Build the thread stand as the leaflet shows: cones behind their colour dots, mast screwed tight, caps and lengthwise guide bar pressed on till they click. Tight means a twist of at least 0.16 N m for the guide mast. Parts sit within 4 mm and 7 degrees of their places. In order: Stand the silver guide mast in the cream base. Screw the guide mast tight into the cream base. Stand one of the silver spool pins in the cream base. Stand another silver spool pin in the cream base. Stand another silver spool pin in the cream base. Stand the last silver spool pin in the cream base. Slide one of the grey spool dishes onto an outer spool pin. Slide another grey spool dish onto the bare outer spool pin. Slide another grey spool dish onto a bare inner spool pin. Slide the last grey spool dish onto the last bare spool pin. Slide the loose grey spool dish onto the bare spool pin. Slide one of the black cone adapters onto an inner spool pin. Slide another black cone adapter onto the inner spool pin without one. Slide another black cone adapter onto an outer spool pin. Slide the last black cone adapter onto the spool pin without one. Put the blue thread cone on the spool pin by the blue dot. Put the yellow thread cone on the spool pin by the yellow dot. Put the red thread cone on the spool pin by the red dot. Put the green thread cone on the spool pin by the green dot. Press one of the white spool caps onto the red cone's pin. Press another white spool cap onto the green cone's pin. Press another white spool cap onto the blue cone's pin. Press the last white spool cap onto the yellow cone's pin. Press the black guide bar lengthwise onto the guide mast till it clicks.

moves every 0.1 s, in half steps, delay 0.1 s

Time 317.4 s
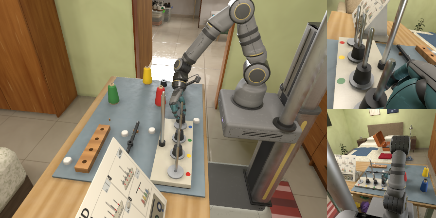C536 R523645434534587465428500431016t512520605i512559605m506538552e573546469

Rt500499500i500501500
R499518502t500499500i500501500
Rt500498500i500502500
R499514502t500498500i500502500
Rt500493500i500506500m500500502
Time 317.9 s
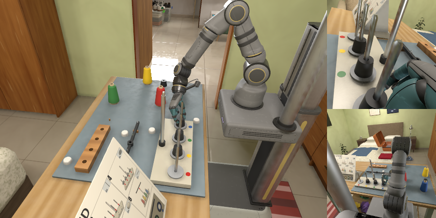C536 R523649433533588465428500431019t512518605i512561605m506538552e570548470

Rm500499505
Rt500496500
Rm500500505
R500502500m500500505
R500486500
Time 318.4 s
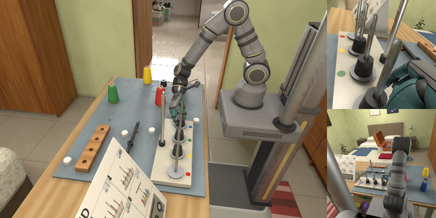C536 R523650434533588465428500431028t512512605i512566605m506537557e570548470

R500460504500504500500t501498500i501503500m500499503
R499432511500510500500
R496412531500518500500m500500501
R491404564500524500500
R486414602500530500500
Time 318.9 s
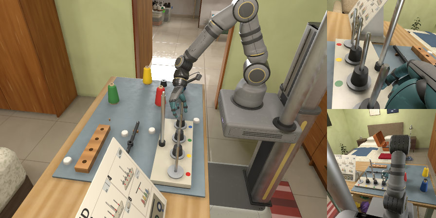C536 R523639435531588464425500434030t513510605i513569605m506536562e578543467

R481440635500532500500
R477468656500534500500
R476492668500534500500
R473504674500534500500
R474510676501534498500
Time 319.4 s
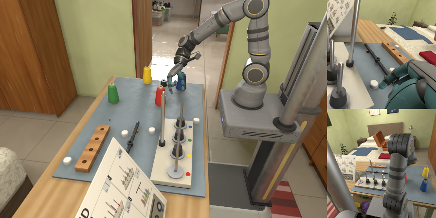C536 R519625459523588458412499452031t513510605i513569605m506537562e587541469

R474512676501534498500
R475512675501534498500
R476514673500534500500
R476514673502536501500
R475516675502536501500
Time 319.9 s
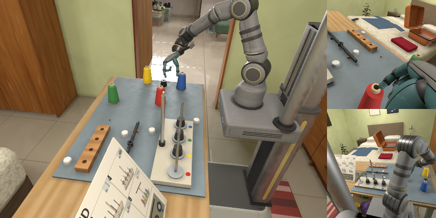C536 R513625494513588454404500473031t513510605i513569605m506537562e579545480

R474520672502536501500
R475536666502534501500
R477564651502534501500
R482590625500532500500
R487606587500530500500
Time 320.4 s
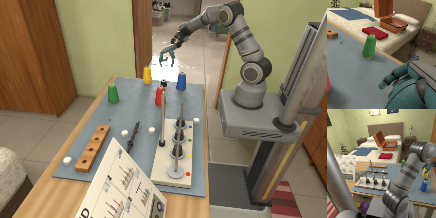C536 R508628527502588452400500496031t513510605i513569605m506537562e572556494

R490606553502524501500
R494592526502518501500
R497570512502512501500
hold
hold
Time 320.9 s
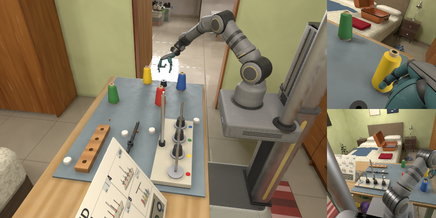C536 R506645539495588452401500511031t513510605i513569605m506537562e568566502

R500518500500502500500
hold
hold
hold
hold
hold
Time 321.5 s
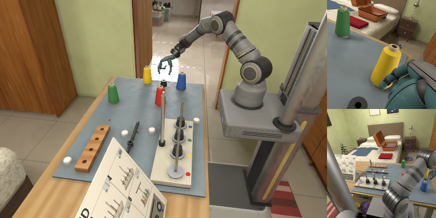C536 R506647539494588453401500513031t513510605i513569605m506537562e568567503

R499510497
hold
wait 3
R498522490
R497536479
R497552470
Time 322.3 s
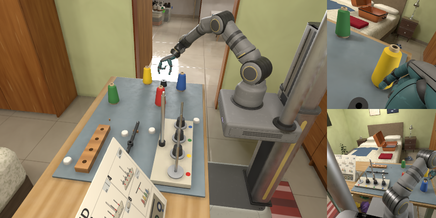C536 R506647538494588453401500513031t513510605i513569605m506537562e568566503

R496562467t500503500i500497500
R498562477t500505500i500495500e487514500
R498554486
R500540496t500505500i500495500
Rt500504500i500495500
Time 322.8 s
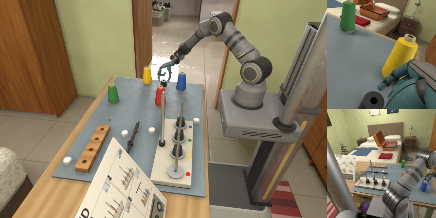C536 R505655533494588453401500513025t513513605i513565605m506537562e566568503

Rt500505500i500495500
Rt500505500i500495500
Rt499505499i499495500
Rt500502499i500499500
Rt500506499i501495499m500500499
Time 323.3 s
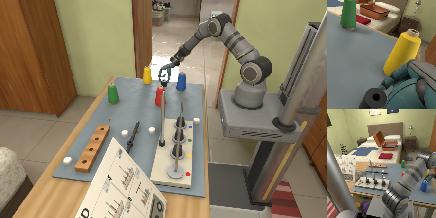C536 R506657533494588453401500513017t513518605i513560606m506537562e566569503

Rt501510498i502491498m500500497
Rt501511498i501489498
Rt501512497i501489497m500500497
Ri501489497m500500497
hold
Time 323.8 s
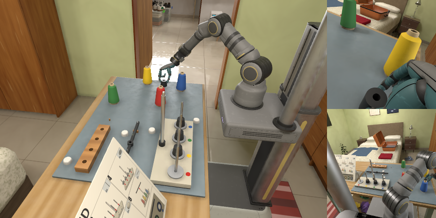C536 R506657533494588453401500513016t513520604i513559605m506537559e566569503

R498508499m500500497
R498492499
R500470500499502502500
R500440500t501511498m500500498
R500414500500504500500
R500386500
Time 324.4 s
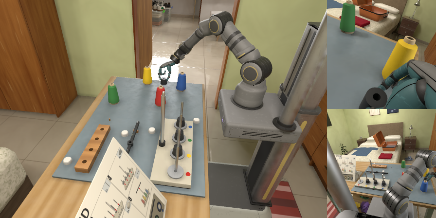C536 R505652533493588452401500514015t513520604i513559605m506537555e567566501

R500364500500504500500m500501498
R500350500500506500500
R501342498
R501340498500506500500
R499338497500506500500
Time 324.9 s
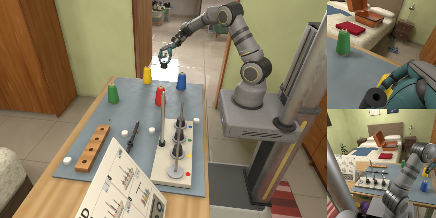C536 R505624533491588453401499517016t513520605i513559605m506538552e573554493

R496342485498506499500
R490348466498506499500
R480370432
R469398398500506500500
R459436369500506500500
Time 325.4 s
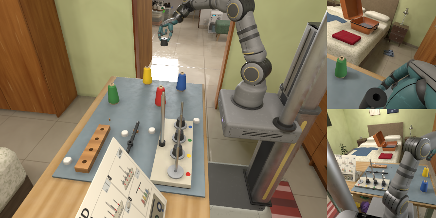C536 R504591529490588453402500521016t513520605i513559605m506538552e580547484

R453468350
R448490341500504500500
R448504337500506500500
R449508335
R449510335499506502500
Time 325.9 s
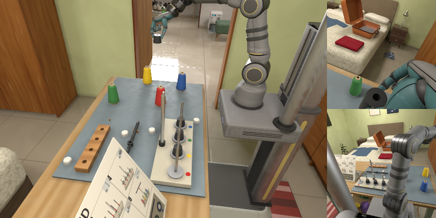C536 R495582501488588454403500525016t513520605i513559605m506538552e588541471

R451512336499506502500
R454512333
R466512332500506500500
R480510330500506500500
R501510329500506500500
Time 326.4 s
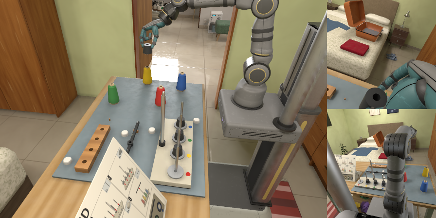C536 R485582468486588455404500529016t513520605i513559605m506538552e593539464

R520510332499506502500
R540510335499506502500
R558510339
R570510343498506499500
R577510346498506499500
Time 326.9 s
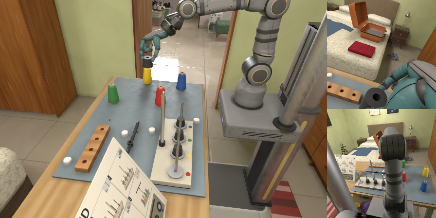C536 R489582435484588455405499533016t513520605i513559605m506538552e600538460

R578512349498506499500
R580512350500506500500
R580514350500506500500
R580520350500506500500
R575544356497506501500
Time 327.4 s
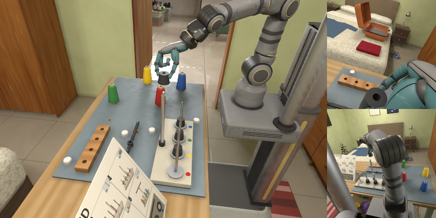C536 R505582404483588456407500536016t513520605i513559605m506538552e606538457

R568572369497506501500
R553606397497506501500
R538632427497506501500
R522638460
R512632479498504499500
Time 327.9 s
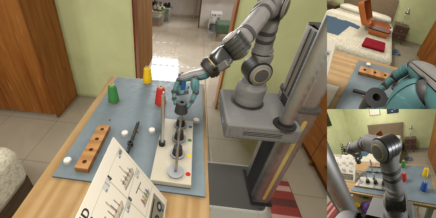C536 R517595380481588457408499540016t513520605i513559605m506538552e596539455

R506608492
R501578498
R500550500
hold
hold
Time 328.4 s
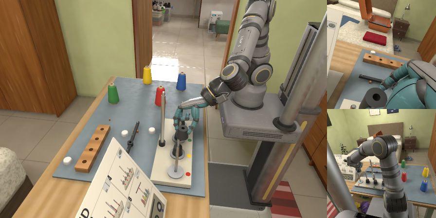C536 R519615377480588457409500542016t513520605i513559605m506538552e585542452

hold
hold
hold
R498502504499502502500
R494502495
R486502478
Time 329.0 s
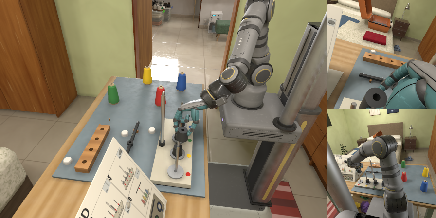C536 R519616377480588457409500542016t513520605i513559605m506538552e584542452

R482508464500500500500
R479514461t503511498
R484530470
R488534483
R495532493
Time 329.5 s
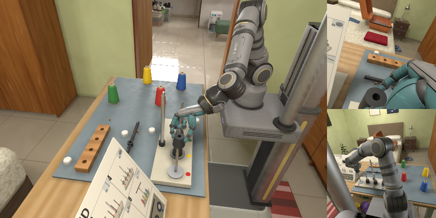C536 R516618371480588457409500542016t515520605i513559605m506538552e578545448

R498538499t500511498
R500552500
R499568502
R499584502
R499600502
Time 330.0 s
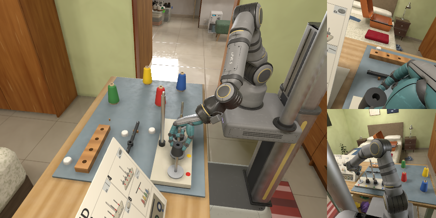C536 R515627370479588457409499542016t514520605i513559605m506538552e574547445

R499606502
R499600502
R499584502
R501564503
R501546503t500506499i500495499
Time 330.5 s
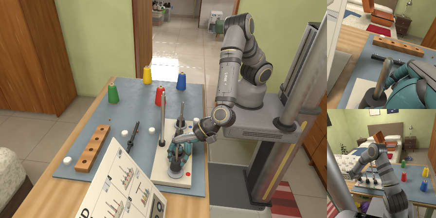C536 R515645370479588457409499542016t514520605i513559605m506538552e566555439

R499534502t500501500i500499500
R499524502t500499500i500501500
Rt500498500i500502500
Rt500498500i500502500
Rt500497500i500502500
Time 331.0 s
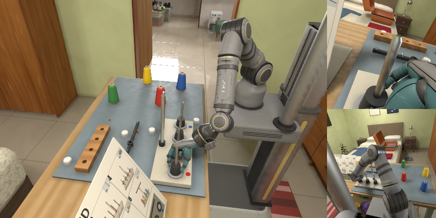C536 R515651370479588457409500542020t515518605i513561605m506538552e563558437

Rt499493499i500507500m500499504
Rt499494499i500506500m500498506
Rt499497499i500503500m500499507
Rt499499500m500500505
R499500502m500500504
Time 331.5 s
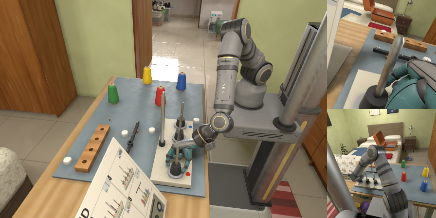C536 R515651370479588457409500542028t514512604i513567605m506536559e563558437

R498498504
R500494504
R500494504m500500501
hold
hold
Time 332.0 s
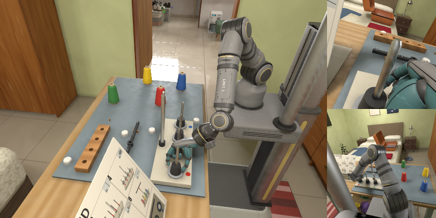C536 R515650371479588457409499542028t513511604i513567605m506536562e564557437

hold
R499484502
R499464502t500497500i500503500
R499440502t500494500i500507500
R499426502
R499432502
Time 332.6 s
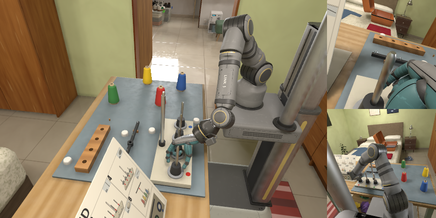C536 R515645371479588457409500542031t513509605i513569605m506536562e566555439

R502446501
R502468501
R499484502
hold
hold
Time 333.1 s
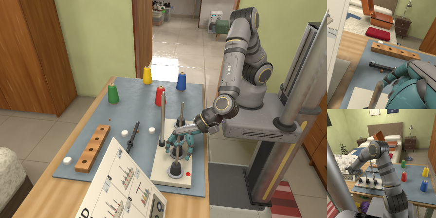C536 R515635371479588457409500542037t513506605i513573605m506536562e570550442

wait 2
Rt500498500i500503500m499500503
Rt500493500i502508500m499502517
Rt500488500i504511500m498519536
Rt500486499i504512499m498546539
Ri503509499m499546527
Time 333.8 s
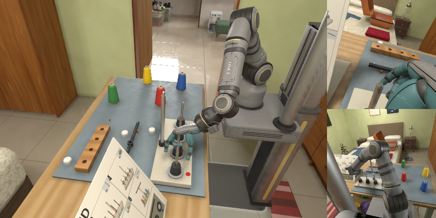C536 R515635371479588457409500542047t513500605i514581605m505538579e570550442

Rm500537509
Rm500518500
hold
R499498502t500502501i500497501m500498499
R499482502501498498500t500508501i500492501m500490500
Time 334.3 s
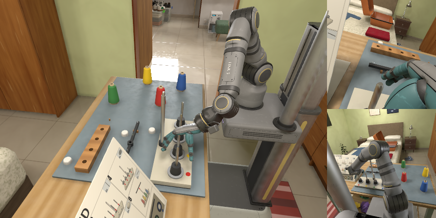C536 R515635371479588457409500542081t513490603i517588604m503588606e570550442

R499460502503498499500t500511501i500488501m500488500
R499430502504496497500t500511501m500489500
R499404502505494498500t500509501m500495500
R499376502506490496500t500501500i500506499m501500500
R499354502508490497500t500499499i500502500m500498500
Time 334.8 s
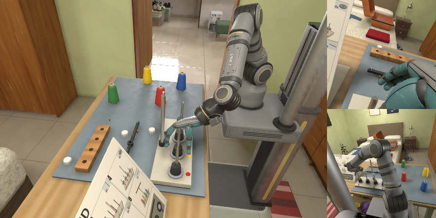C536 R515625371481589458409500541060t513503606i517575606m503575605e574547445

R497342510509488495500t500496499i500498500m500498500
R493338523509488495500t500500499i500498500
R484352555509486495500i500498499
R473374587511486496500t500502500i500498500
R463412622510486498500t500503500
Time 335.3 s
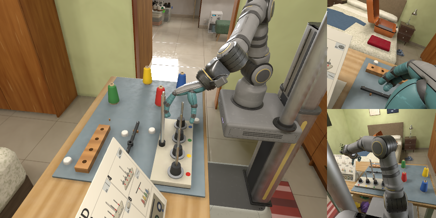C536 R514595374486591462406500534061t513502605i517576606m503574605e585541452

R457446644510486498500t500503500i500499500m500499500
R451474656510488498500t500501500m500500499
R449488664510488498500m500499500
R446502665510488498500t500505500i500497500m500498500
R447510668510488498500t500501500i501500500m500500501
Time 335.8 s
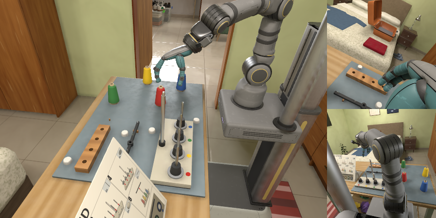C536 R506582401491594467403499526057t513504605i517574605m503573605e601539456

R447510668510488498500t500505500i500497500m500499500
R451510670510488498500t500499500i500501500m500502500
R461510672512488499500
R474512672512486499500i500501500
R494512673512486499500
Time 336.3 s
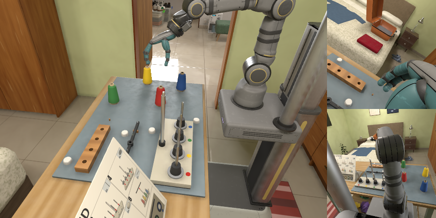C536 R496582434495596472402500518054t513507605i517573606m503573605e602538459

R513512671512488499500
R534512668512488499500
R552512663512488499500
R567510659510488498500
R575510657510488498500
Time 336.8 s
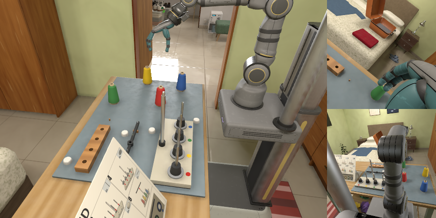C536 R499582467497598479400499509055t513506605i517573606m503574605e603538461

R579512654510488498500
R579512652512486499500
R581512653512486499500
R579518652511488501500
R578536647511488501500
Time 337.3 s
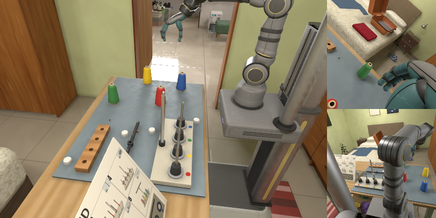C536 R514582498499599486400499501055t513506605i517573606m503574605e605538463

R573560638511488501500
R562596615512488499500
R547630587512488499500
R528656556512488499500
R515666529511488501500
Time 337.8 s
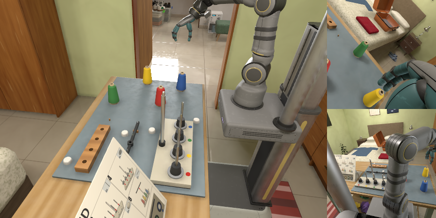C536 R528593523499600492400499492055t513506605i517573606m503574605e598539468

R507658512509490500500
R505640504509492500500
R502614501506494501500
R501588498506496501500
R501560498
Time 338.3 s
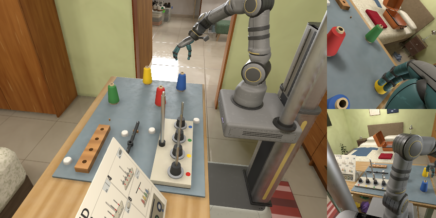C536 R530620527499600498401499485055t513506605i517573606m503574605e591541474

hold
hold
hold
hold
hold
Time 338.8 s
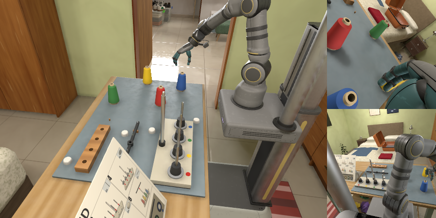C536 R530626527499600500401499484055t513506605i517573606m503574605e589541475

R497512501
hold
R497516501
R498520499
R500520500
R500518500
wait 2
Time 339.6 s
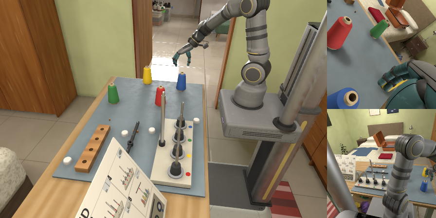C536 R530627527499600500401499484055t513506605i517573606m503574605e588541476

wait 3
R498514499
R498518499
R498520499
hold
R500516500
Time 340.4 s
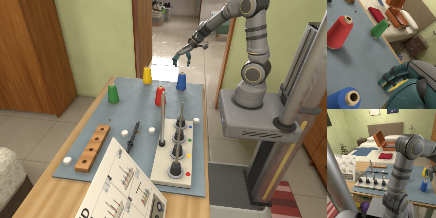C536 R530628527499600500401499484055t513506605i517573606m503574605e588542476

hold
hold
hold
R499520493
R502530483
R503544475
